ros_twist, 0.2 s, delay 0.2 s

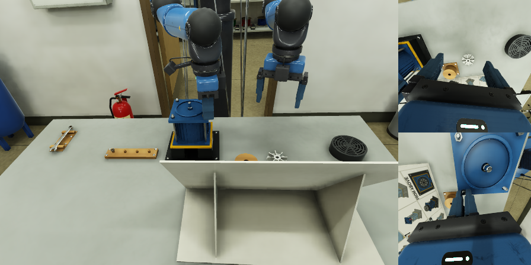R 512 -26 163, 0 0 -100, -100 -9 0, 9. L 460 171 169, 0 0 -100, 34 94 0, 94. Camera 1042 -4 525, -78 -7 -63, -5 100 -6

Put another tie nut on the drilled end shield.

right_twist: {linear: {x: 0.010, y: -0.001, z: 0.000}, angular: {x: -0.01, y: 0.00, z: -0.93}}
right_gripper: {position: 0.007}
left_twist: {linear: {x: 0.000, y: 0.001, z: 0.000}, angular: {x: 0.00, y: 0.00, z: 0.00}}
left_gripper: {position: 0.094}
